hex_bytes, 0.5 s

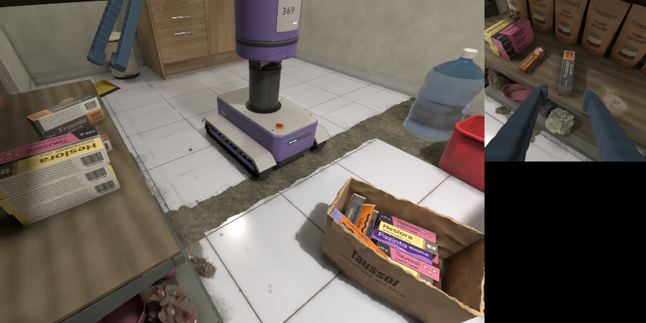R -418 210 761, -35 76 -54, -85 -1 53, 85. Camera 825, -1 63 78, 100 1 0

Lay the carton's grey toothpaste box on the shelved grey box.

6A77FA6B88008008008CF
